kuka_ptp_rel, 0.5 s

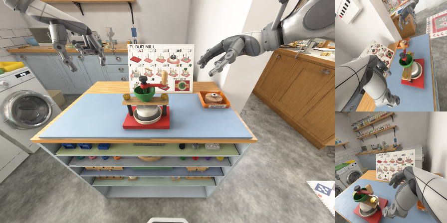R joints 90 87 -62 112 -62 46 -124, 523 -124 262, -10 74 -67, 99 14 0, 64, tips 12 11 134, 26 91 136, 7 91 135, -11 43 71. L joints 129 93 -89 119 126 -67 7, 503 257 274, 0 -1 -100, -67 74 0, 42, tips 12 -11 134, 16 -91 136, 7 -47 80, -11 -43 71. Torso joints 552. Camera 139 1 381, 77 1 -63, 2 -100 0

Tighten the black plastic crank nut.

R: PTP_REL {A1 0.76, A2 0.75, A3 0.17, A4 0.02, A5 -0.43, A6 1.92, A7 -0.01}
R: GRIP(64.7)
L: PTP_REL {A1 2.38, A2 1.38, A3 -2.93, A4 0.55, A5 -0.72, A6 0.14, A7 1.21}
L: GRIP(42.5)
